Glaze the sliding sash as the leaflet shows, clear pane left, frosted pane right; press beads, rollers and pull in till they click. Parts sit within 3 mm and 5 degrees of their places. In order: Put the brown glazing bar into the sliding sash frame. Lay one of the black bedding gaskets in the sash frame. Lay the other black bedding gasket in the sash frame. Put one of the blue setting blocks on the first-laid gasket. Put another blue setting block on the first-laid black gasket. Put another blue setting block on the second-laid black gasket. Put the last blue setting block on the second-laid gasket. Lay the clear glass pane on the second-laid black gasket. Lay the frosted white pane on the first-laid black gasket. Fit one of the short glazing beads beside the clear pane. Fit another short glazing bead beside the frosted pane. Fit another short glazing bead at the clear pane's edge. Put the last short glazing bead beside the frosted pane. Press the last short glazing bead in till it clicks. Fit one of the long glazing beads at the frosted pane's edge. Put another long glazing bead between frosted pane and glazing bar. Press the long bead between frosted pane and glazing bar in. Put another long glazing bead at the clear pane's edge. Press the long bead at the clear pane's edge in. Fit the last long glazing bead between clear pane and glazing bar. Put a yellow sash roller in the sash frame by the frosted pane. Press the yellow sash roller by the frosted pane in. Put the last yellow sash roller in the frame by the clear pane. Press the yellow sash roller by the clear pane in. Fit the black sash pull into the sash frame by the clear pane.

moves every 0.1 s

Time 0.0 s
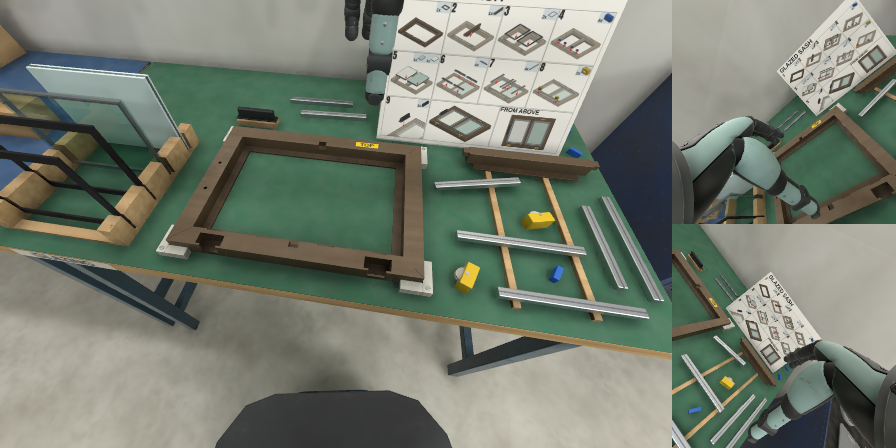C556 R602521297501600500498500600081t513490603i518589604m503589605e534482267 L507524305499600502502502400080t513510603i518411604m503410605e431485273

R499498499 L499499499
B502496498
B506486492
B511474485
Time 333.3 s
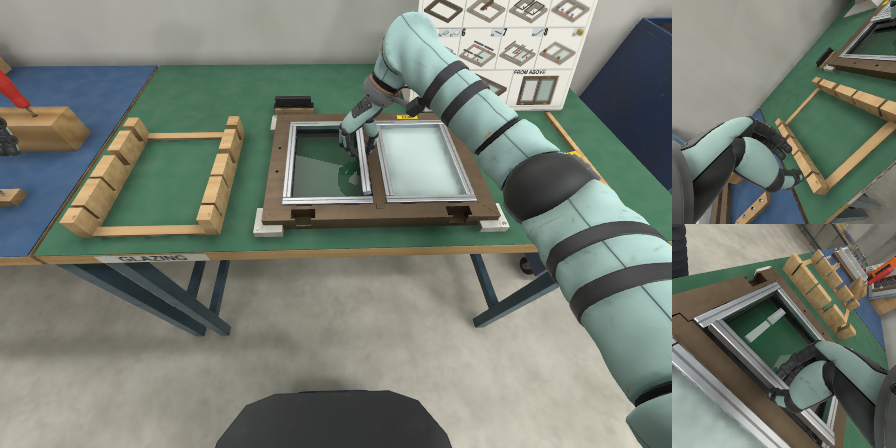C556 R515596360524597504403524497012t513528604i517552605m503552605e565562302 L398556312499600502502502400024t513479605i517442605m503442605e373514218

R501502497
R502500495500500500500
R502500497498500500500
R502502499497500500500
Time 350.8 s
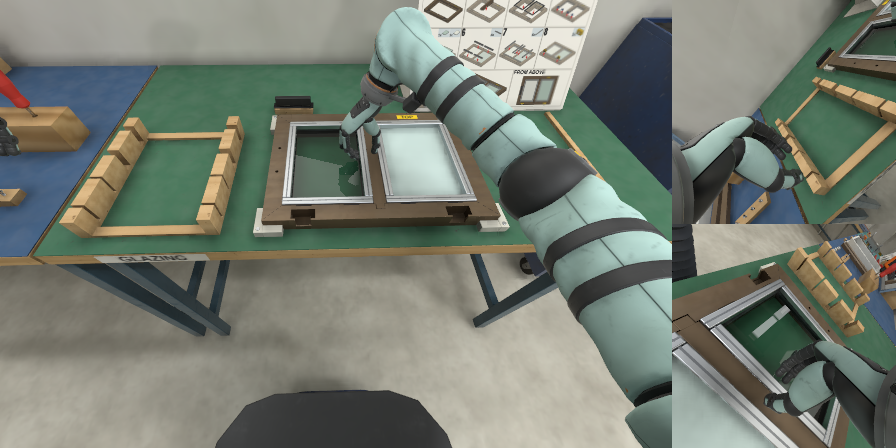C556 R516595359531595502405531497025t513520605i518558605m504558606e563561302 L398556312499600502502502400024t513479605i517442605m503442605e373514218

R509492499
R514497499
R511502499
R505506499
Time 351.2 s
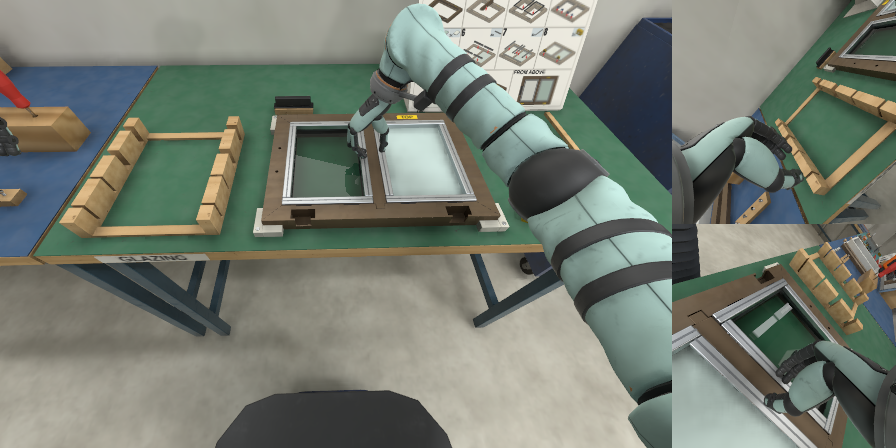C556 R520595359531595503405531497025t513520605i518558605m504558606e566561302 L398556312499600502502502400024t513479605i517442605m503442605e373514218

R503507500
R503507500
hold
Ri500502501m500502500
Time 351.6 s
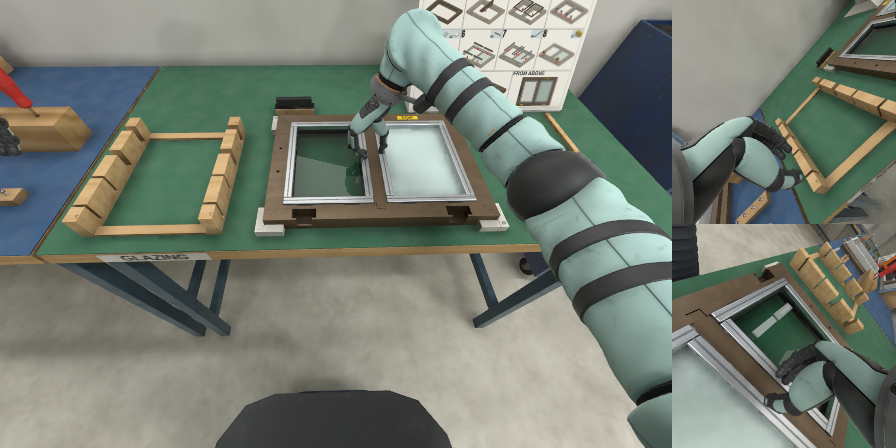C556 R520596360530595503405530497023t513520605i518556604m504556605e566562303 L398557312500600502502502400024t513479605i517442605m503442605e373514219

R504500500i500503502
R504493499i500504502m499504501
R503489499m500501501
R501487499
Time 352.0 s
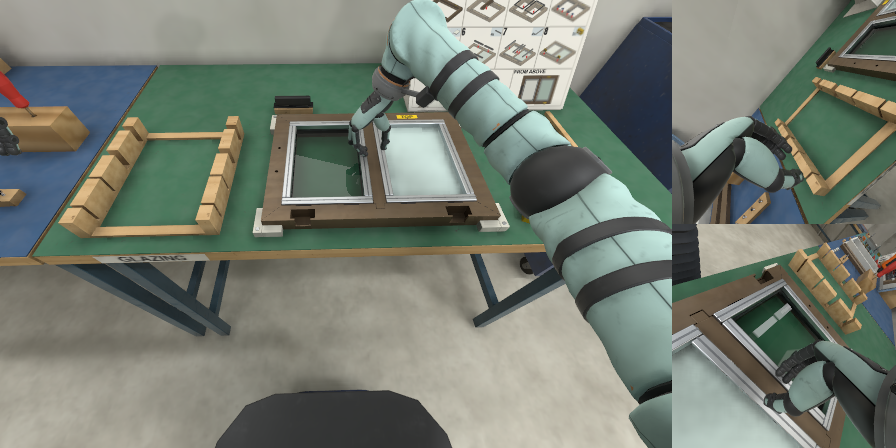C556 R520593359531595502405531497026t513520605i518559606m503559606e566560302 L398556312499600501502501400024t513479605i517442605m503442605e373514218

R499490498i500499500m500499500
Ri500499499
R501498498
hold
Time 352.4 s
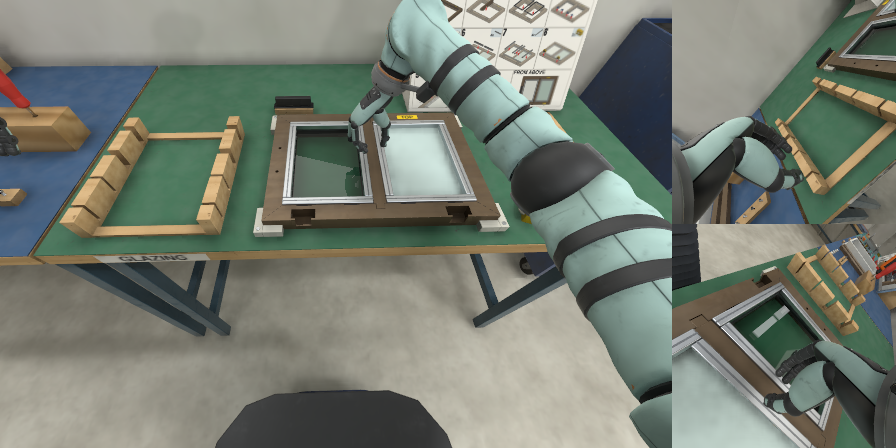C556 R520591359531595502405531497025t513520605i518558605m503558606e566559302 L398556312499600502502502400024t513479605i517442605m503442605e373514218

R501499499500500501500
R499500499500500504500
R497502499500500508500
R495504499500500512500
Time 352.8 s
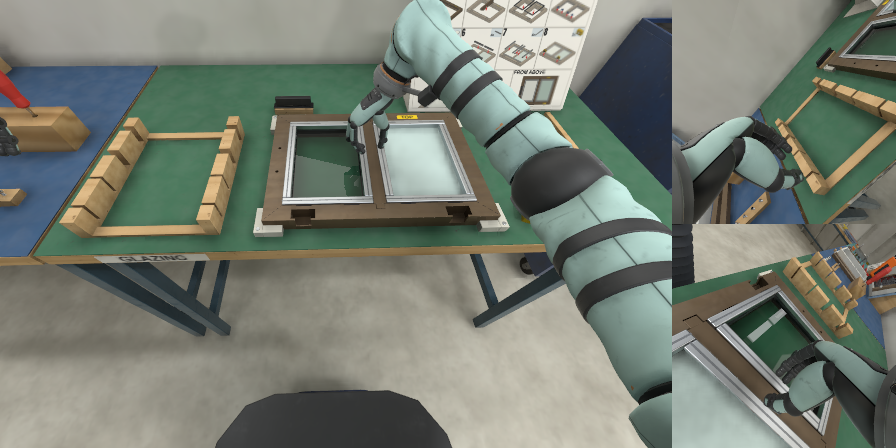C556 R519593360523597502403523497025t513520605i518558605m503558606e566560302 L398556312499600502502502400024t513479605i517442605m503442605e373514218

R495505499499500513500
R497507498499500509500
R499509497500500505500
R498507497
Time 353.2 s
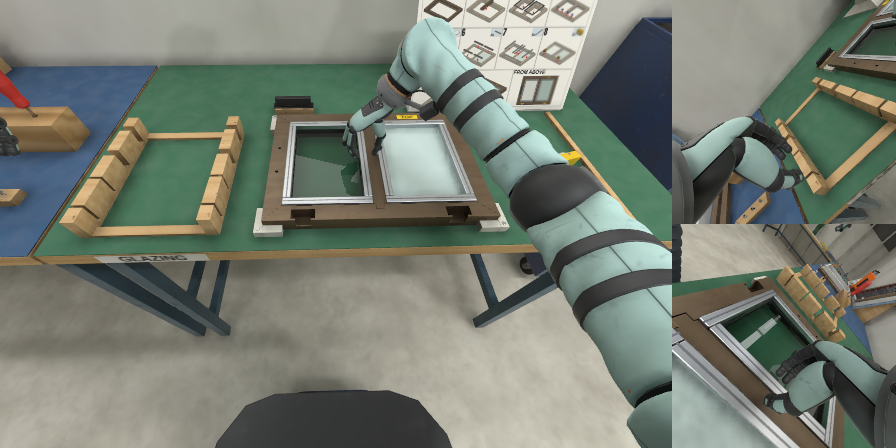C556 R517596359511599502401511497025t513520605i518558605m503558606e568566301 L398556312499600502502502400024t513479605i517442605m503442605e373514218

R497504498500500501500
R496501499
R496499499
hold
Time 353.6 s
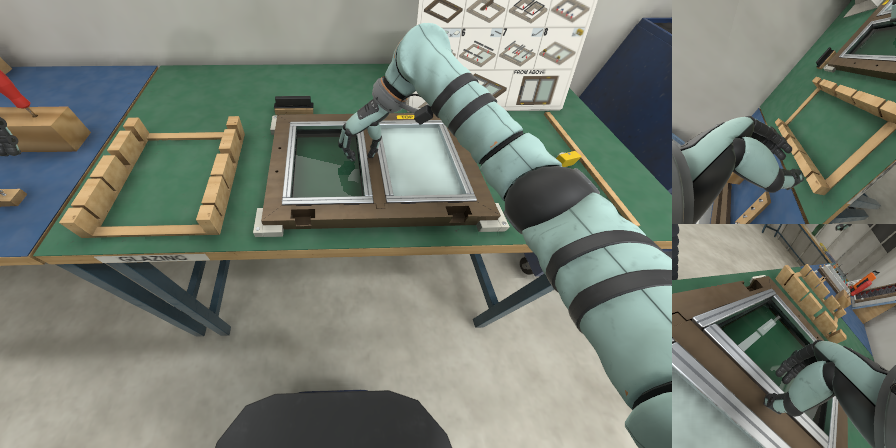C556 R514598359510599501401511497025t513520605i518558605m503558606e567566301 L398556312499600502502502400024t513479605i517442605m503442605e373514218

R501498499
R505494499
R509488498
R508485498
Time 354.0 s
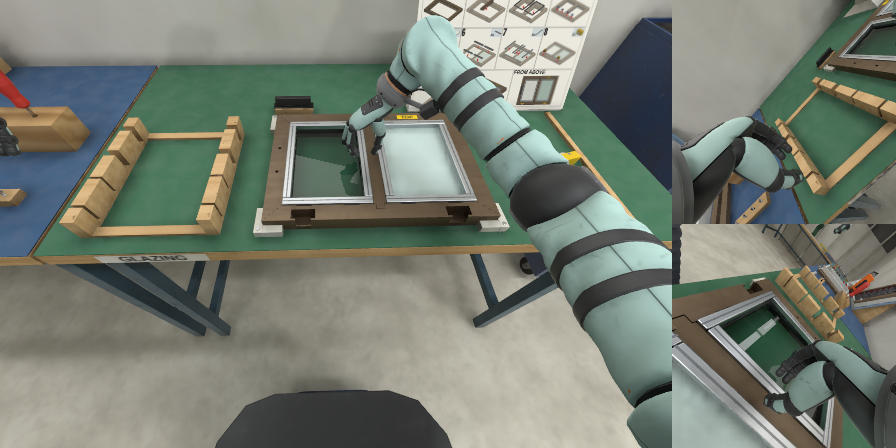C556 R517595359510599502401511497025t513520605i518558605m503558606e568565301 L398556312499600502502502400024t513479605i517442605m503442605e373514218

R506485499
R503490499
hold
hold
hold
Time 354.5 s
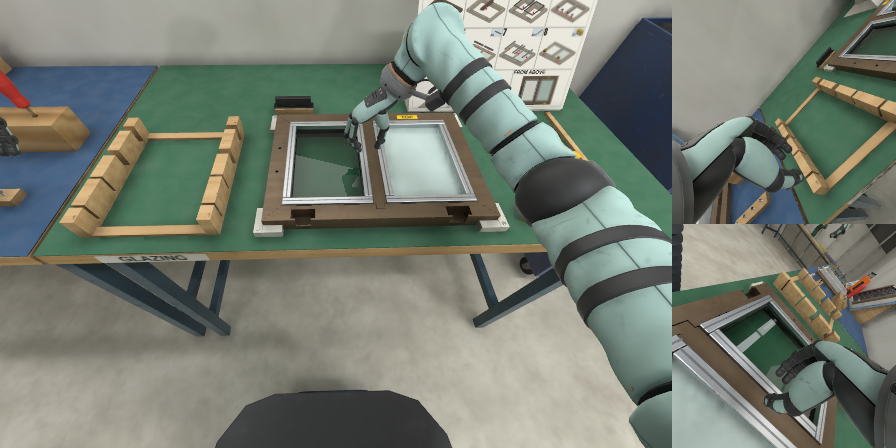C556 R517592359511599502401511497025t513520605i518558605m503558606e569563301 L398556312499600502502502400024t513479605i517442605m503442605e373514218

R508498495500505501500t500495500i500505500m500505500
R516498492501511501500t500489500i500511500m500511500
R522499490501515502500t500484500i500515500m500516500
R524499489501517502500i500512500
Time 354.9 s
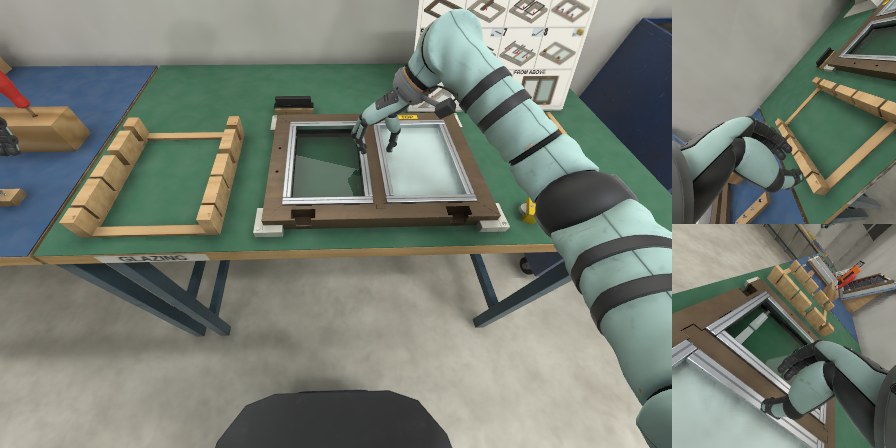C556 R523592357509600501401509512044t513511605i518568605m503568606e579567298 L398556312500600502502502400024t513479605i517442605m503442605e373514218

R525498490500518502500
R525498490500518502500e532504485
R526499490501518502500
R527499489501518502500
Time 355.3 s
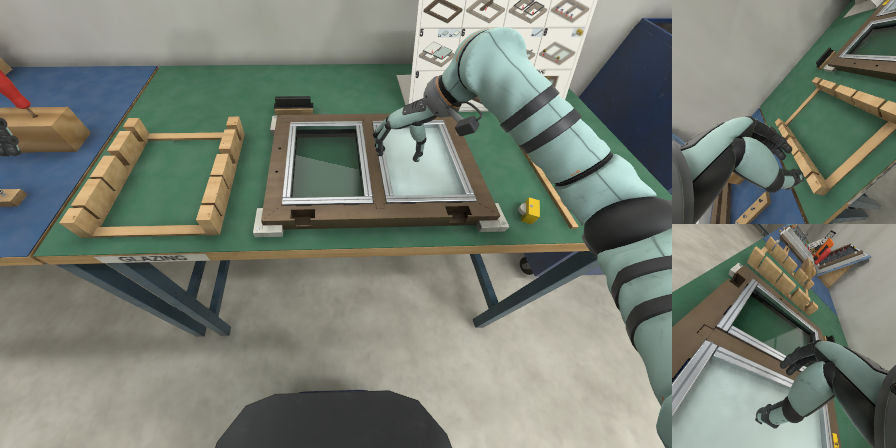C556 R534592352507600501408506539058t513504605i518574605m503575606e594570291 L398557312499600502502502400024t513479605i517442605m503442605e373514218

R526499489500518502500
R526499489500518502500
R525499488500518502500
R525499489501518502500
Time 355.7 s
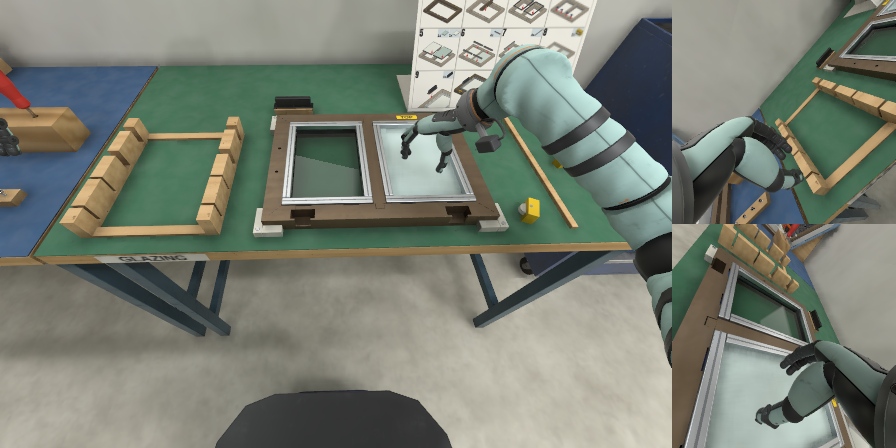C556 R544592348504600500423503563058t513504605i518574605m503575606e606571282 L398557312499600502502502400024t513479605i517442605m503442605e373514218

R525499489501518502500
R526499489500518502500
R526500490500518501500
R526499490500518500500
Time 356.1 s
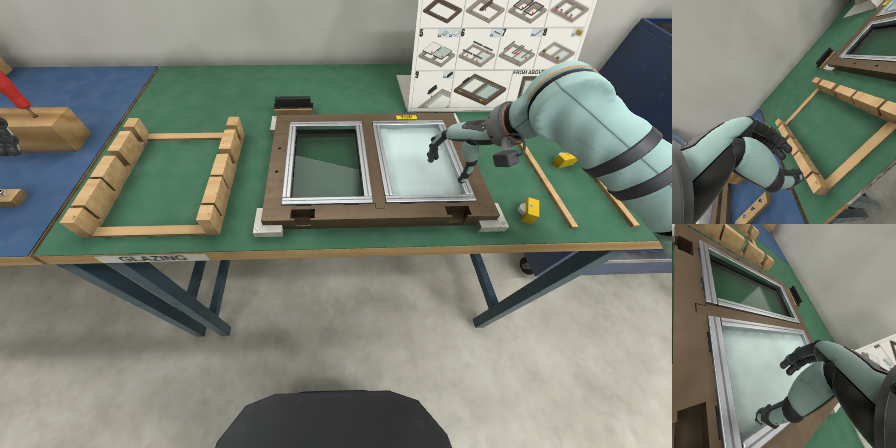C556 R555592343501600501443500582058t513504605i518574605m503575606e616569272 L398557312499600502502502400024t513479605i517442605m503442605e373514218

R526499489500518500500e515496482
R526500488500519501500
R526500488500519500500
R525499488500518500500
